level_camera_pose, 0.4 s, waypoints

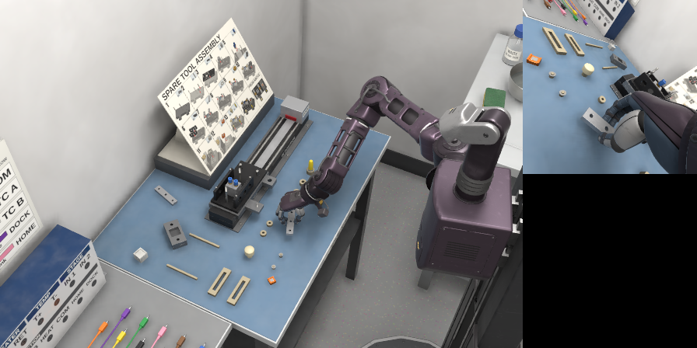R 61 1496 1127, 0 100 0, -99 0 11, 15, tips 13 26 104, 20 54 105, 5 54 105, -8 35 48, -18 34 43. Base. Camera 2391, -1 75 66, 100 2 0
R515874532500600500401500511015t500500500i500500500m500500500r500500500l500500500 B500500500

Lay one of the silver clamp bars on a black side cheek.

R507866517501600500401500483001t502517494i499491497m499492496
